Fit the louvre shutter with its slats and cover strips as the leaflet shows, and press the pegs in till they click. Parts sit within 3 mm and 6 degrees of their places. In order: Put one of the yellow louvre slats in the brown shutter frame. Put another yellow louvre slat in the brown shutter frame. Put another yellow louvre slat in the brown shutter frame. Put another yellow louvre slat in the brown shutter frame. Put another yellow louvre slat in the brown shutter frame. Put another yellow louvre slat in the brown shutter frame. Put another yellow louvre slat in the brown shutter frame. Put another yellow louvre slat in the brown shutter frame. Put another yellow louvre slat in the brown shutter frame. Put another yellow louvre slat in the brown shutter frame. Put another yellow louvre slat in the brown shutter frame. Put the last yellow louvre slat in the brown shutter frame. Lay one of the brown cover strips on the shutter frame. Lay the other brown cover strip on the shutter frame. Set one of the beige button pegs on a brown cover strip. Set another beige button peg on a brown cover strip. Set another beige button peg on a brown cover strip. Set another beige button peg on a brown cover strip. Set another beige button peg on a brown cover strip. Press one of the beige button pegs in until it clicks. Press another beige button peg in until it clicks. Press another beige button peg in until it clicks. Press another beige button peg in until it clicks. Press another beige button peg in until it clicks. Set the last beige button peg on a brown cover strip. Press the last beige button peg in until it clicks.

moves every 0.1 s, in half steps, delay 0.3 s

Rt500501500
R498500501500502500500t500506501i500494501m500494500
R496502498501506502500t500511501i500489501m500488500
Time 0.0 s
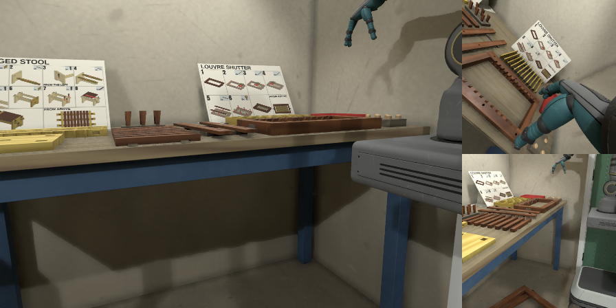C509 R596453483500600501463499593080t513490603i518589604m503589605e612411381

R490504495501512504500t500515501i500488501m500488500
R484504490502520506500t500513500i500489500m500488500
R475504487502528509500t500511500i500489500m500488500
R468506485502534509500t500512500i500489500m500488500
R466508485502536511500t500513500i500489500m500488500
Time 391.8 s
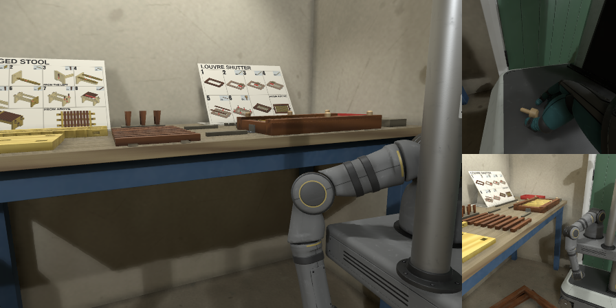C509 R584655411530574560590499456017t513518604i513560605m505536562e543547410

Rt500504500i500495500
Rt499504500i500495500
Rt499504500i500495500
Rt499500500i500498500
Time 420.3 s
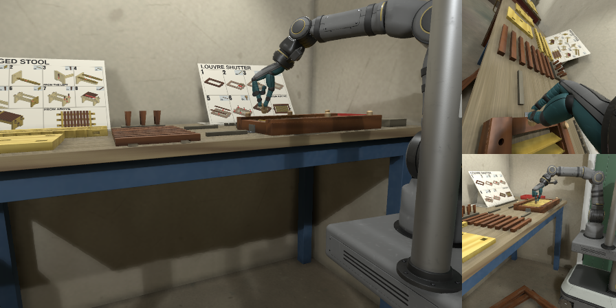C509 R521498471499600509407496535000t513529605i514545606m505537557e604461407

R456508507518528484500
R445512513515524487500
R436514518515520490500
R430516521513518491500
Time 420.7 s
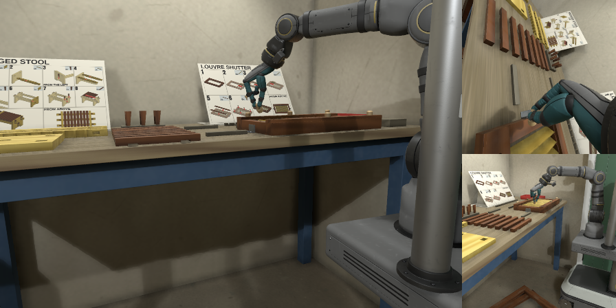C509 R517498471509598519413499549000t513529605i514545606m505537557e598461404

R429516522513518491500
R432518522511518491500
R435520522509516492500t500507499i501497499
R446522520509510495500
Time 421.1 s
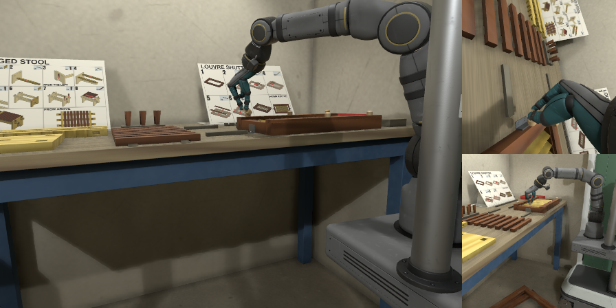C509 R507500474520595526420500561000t513529605i514545606m505537557e581465399

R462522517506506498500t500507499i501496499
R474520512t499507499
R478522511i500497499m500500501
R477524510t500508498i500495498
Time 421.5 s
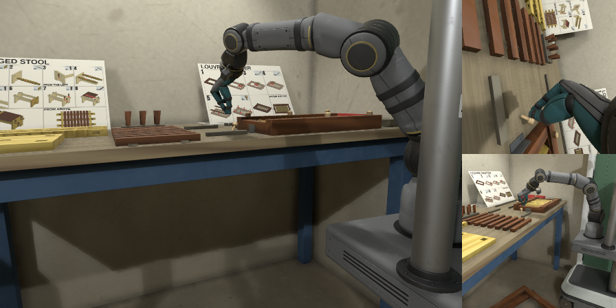C509 R495504478528591529427500568000t513533605i515542605m505537557e563476401

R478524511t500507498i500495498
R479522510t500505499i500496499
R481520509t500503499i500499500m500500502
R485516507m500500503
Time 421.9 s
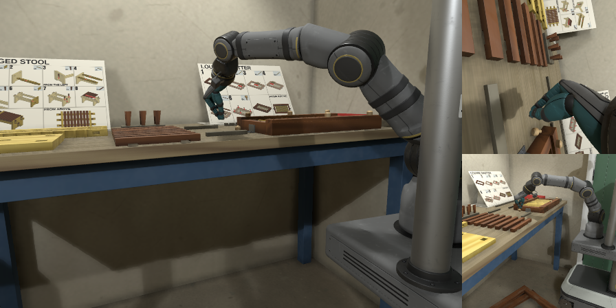C509 R491508479528591530428500569000t513534605i514543605m505537558e560478403

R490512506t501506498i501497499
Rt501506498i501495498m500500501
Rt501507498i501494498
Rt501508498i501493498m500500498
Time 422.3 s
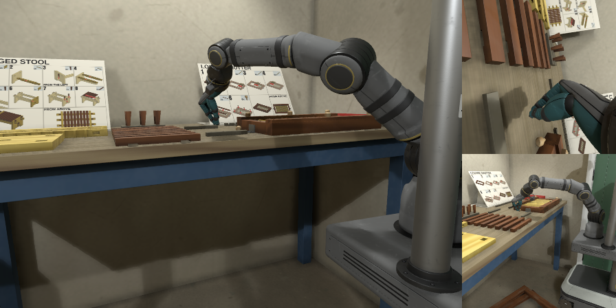C509 R487511480528591530427500569000t512534605i514543606m505537560e557481405

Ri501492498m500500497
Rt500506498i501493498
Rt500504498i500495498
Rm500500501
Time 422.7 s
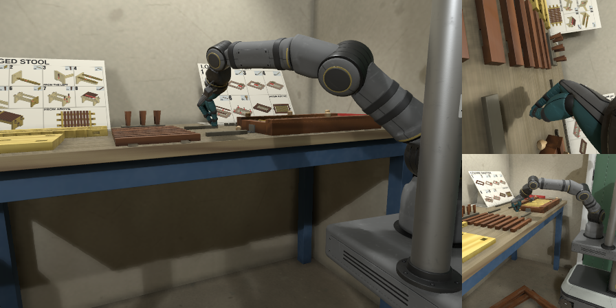C509 R487512481528591530427500569000t513536605i514544606m505537560e557482405

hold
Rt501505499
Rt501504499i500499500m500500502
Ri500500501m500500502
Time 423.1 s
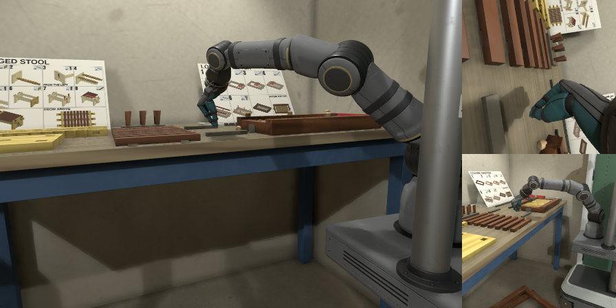C509 R487512481528591530427500569000t512533605i514542605m505537559e557482405

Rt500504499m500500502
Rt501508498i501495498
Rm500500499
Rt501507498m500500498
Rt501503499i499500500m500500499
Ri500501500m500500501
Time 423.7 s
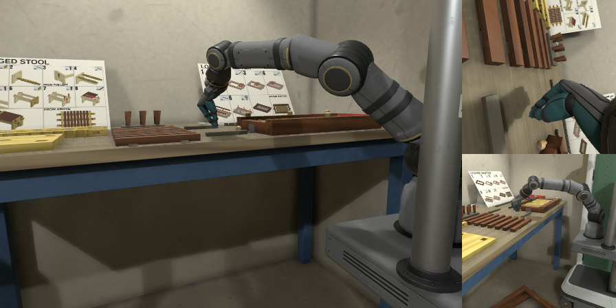C509 R487512481528591530427500569000t512534605i514543605m505537561e557482405

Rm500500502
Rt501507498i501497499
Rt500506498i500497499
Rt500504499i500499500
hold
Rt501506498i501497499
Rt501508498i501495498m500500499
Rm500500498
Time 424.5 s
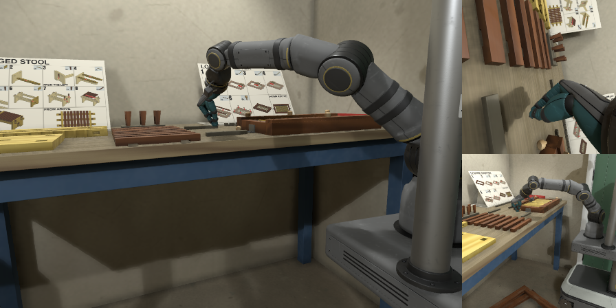C509 R487512481528591530427500569000t512534605i514542605m505537562e557482405

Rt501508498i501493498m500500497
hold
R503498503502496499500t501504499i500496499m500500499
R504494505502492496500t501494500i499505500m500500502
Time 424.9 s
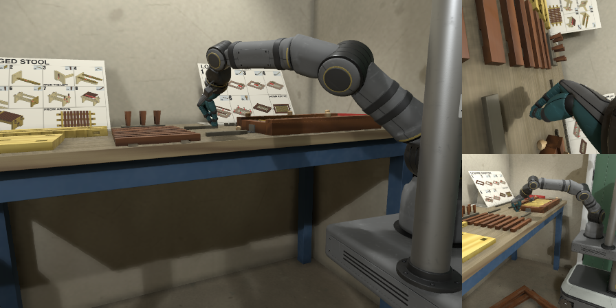C509 R487512481528591530427500569000t512535605i514543605m505537560e557482405

R511490506505486493500t501487500i499513500m500500503
R516486510506478489500t501486499i499516500m500500503
R522484513508472485500i499511499
R523482514510468484500i499506499
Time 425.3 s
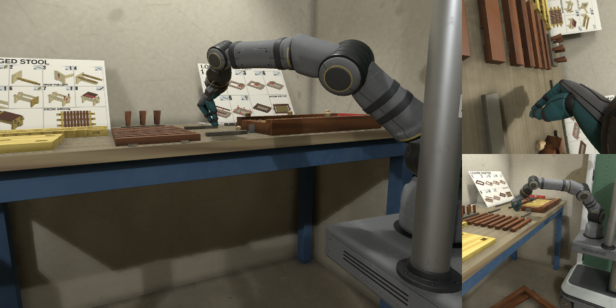C509 R487512481529590532425501566000t513531605i514547606m505537560e557481405

R524482516510468484500
R526482515510468484500
R527488516510468484500
R530492519510468484500
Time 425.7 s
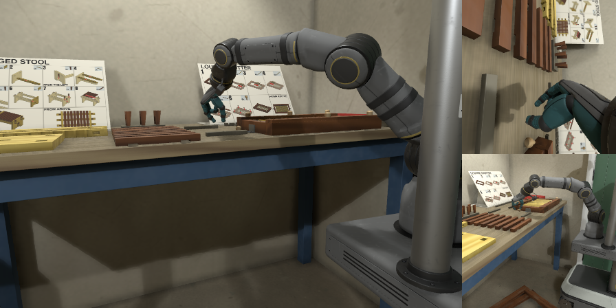C509 R491509484530586542415504552013t513521604i513558605m505537562e561477405

R531500521508470485500
R534506524507472486500
R532512522507474486500
R532514522506476489500
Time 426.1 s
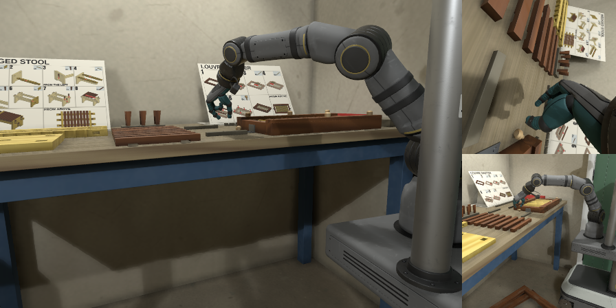C509 R495507486529581551408510537014t513521604i513558605m505537562e565474405

R528514520506478489500
R527512522505480490500
R523510517505482490500
R517506514503488495500
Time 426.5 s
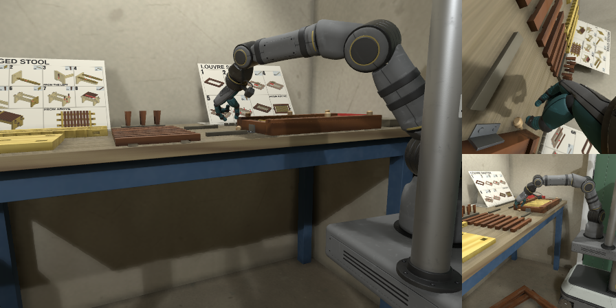C509 R500509490527576559404516523014t513521604i513558605m505537562e570471406

R511504506502492496500
hold
hold
hold
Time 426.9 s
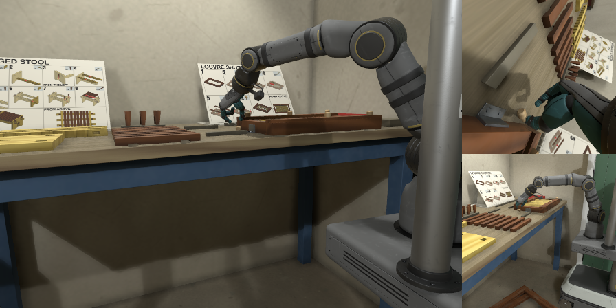C509 R503511493524573564403520514014t513521604i513558605m505537562e573469408

R503502503
R502504506
R505508509500502500500
R504508510
R505510512503502500500
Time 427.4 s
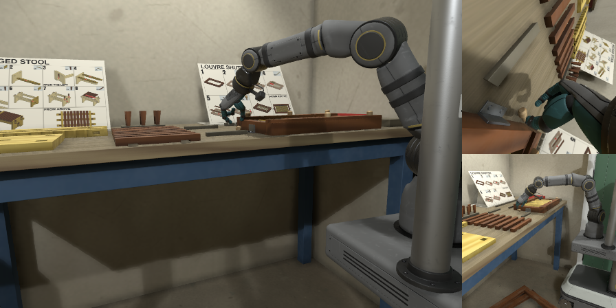C509 R504511494524573564403521513014t513521604i513558605m505537562e573469408

R505512512
R506512510
R507512508
R505510506e493504498
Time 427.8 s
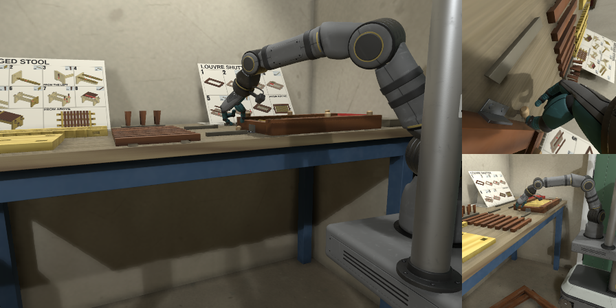C509 R504513495525573564403521514014t513521604i513558605m505537562e573470408

R504510505
R503508503
R501508502
R501506502
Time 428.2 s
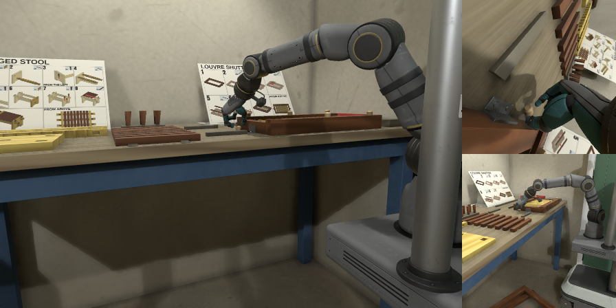C509 R505515496525572564403521515014t513521604i513558605m505537562e572470408

R501504502
R501502502
hold
hold
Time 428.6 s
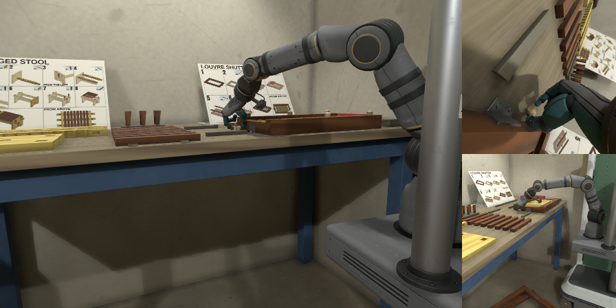C509 R505516497525572565403521514014t513521604i513558605m505537562e572470408

R501500502
R503500503
R501500504
R501500504
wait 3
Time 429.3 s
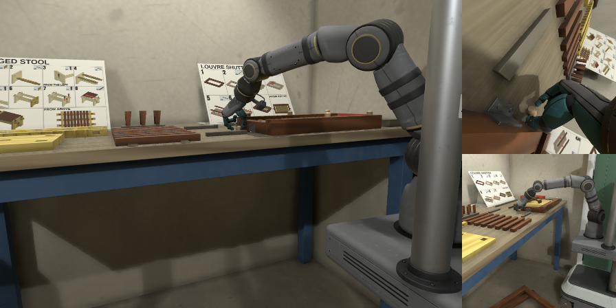C509 R505517497525572565403520515014t513521604i513558605m505537562e572470408

Rt500505500i500495500
hold
Ri500495500
Rt500501500
Rt500505499i501494498m500500499
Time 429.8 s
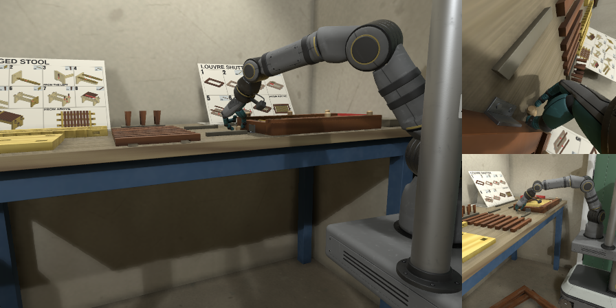C509 R505517497525572565403521515009t513524604i513555605m505537562e572470409

Rt500506499i501493498m500500497
Rt500507498
Rm500500497
Rm500500497
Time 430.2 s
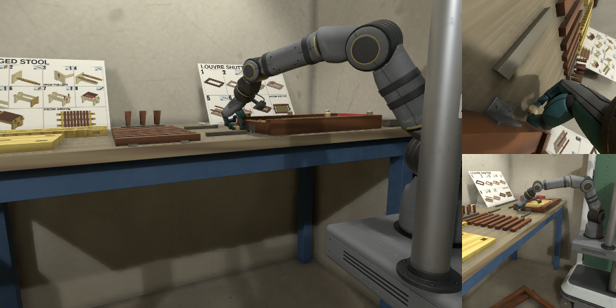C509 R505517497525572565403521515006t513525604i513552605m505537562e572470409

hold
Rm500500497
hold
hold
Rm500501498
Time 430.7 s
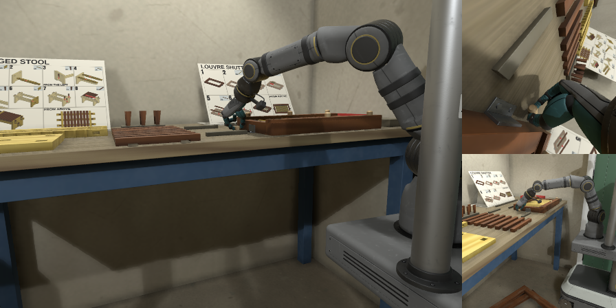C509 R505517497525572565403521515006t513526604i513552605m505537557e572470409

R501498502
R498494501
R494492502
R490488504497502503500
R488486505495504504500
R484480506491508508500
R481478506488510510500
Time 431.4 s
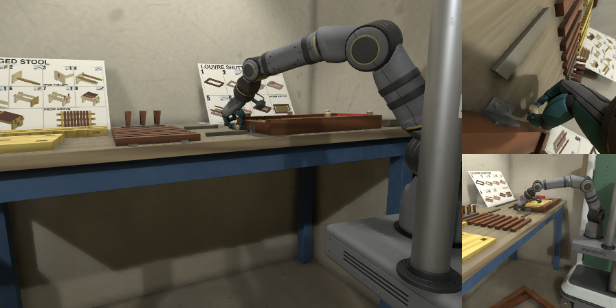C509 R504516497525572565403520514006t513526604i513552605m505538554e571471409

R480478504483512517500
R483480504480516520500
R490482501479516521500
R493486498479518521500
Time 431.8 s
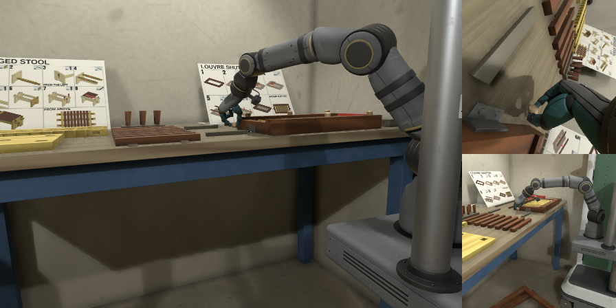C509 R501513498525577559403517518006t513526604i513552605m505538554e568473412

R496486495480518523500
R498488494480518523500
R500488494479518521500
R500490494477518522500
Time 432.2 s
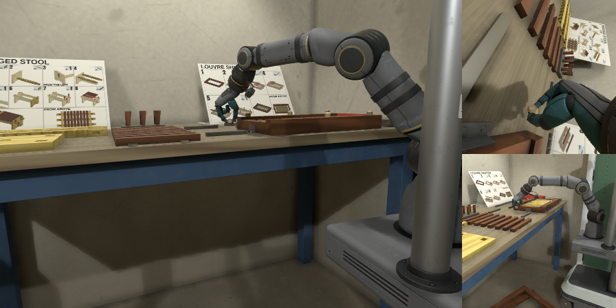C509 R499510497520586547404508526006t513526604i513552605m505538554e568474414

R502490496477518522500
R503490495477518522500
R503490495479516521500
R502492493479516521500
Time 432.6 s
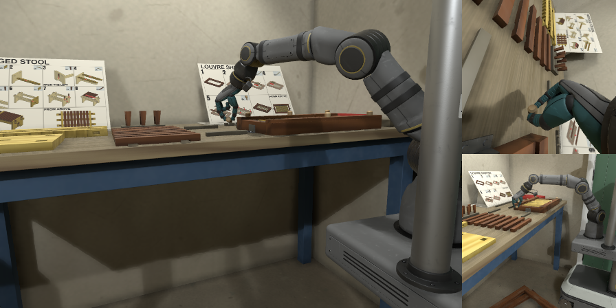C509 R498509496512593534407499536006t513526604i513552605m505538554e569474415

R503492495479518521500
R503492495479518521500
R503492495479518521500
R503492495479518521500
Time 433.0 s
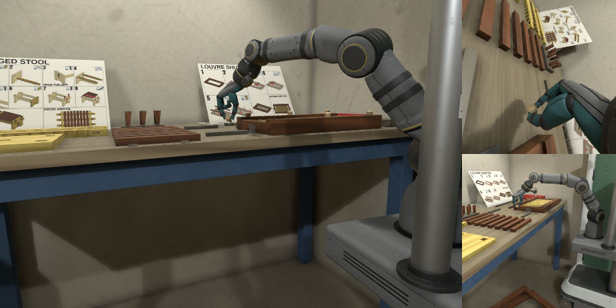C509 R498508494504597522411494545006t513526604i513552605m505538554e571473416

R503494495477518522500
R506494495477518522500
R506494495477518522500
R506494495479518521500
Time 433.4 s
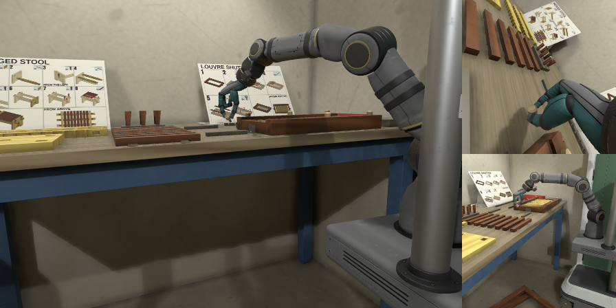C509 R498507493494599510417489555006t513526604i513552605m505538554e573472416

R506494492479518521500t502506499
R508494493479516521500
R508494491479516521500
R508494493479518521500
